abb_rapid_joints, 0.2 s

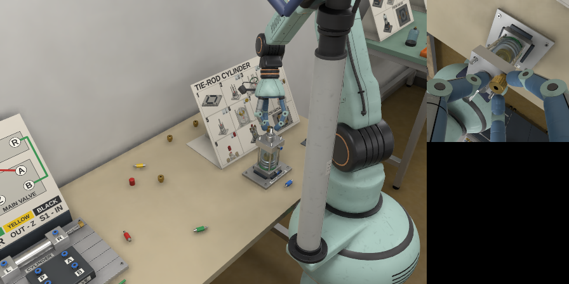R joints 14 23 115 12 65 65, 326 -38 165, -39 28 -88, -1 -95 -30, 26, tips 0 -20 146, 18 10 147, -19 12 147. Torso joints 320. Base. Camera -421 741 916, 64 -47 -61, -60 -80 0
MoveAbsJ [14.3,22.6,115.5,12.1,65.3,64.6], vmax, fine, tool0;
g_MoveTo 26.3;
Set_thumb [0.0,-20.4,146.2];
Set_index [18.2,9.8,146.8];
Set_middle [-19.1,11.5,146.8];
Set_torso [319.8];
Set_base [0.0,0.0,0.0];

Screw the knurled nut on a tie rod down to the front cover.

MoveAbsJ [14.4,22.4,115.7,12.3,65.0,36.5], vmax, fine, tool0;
g_MoveTo 26.2;
Set_thumb [0.0,-21.0,146.3];
Set_index [18.1,9.9,146.9];
Set_middle [-19.1,11.8,146.9];
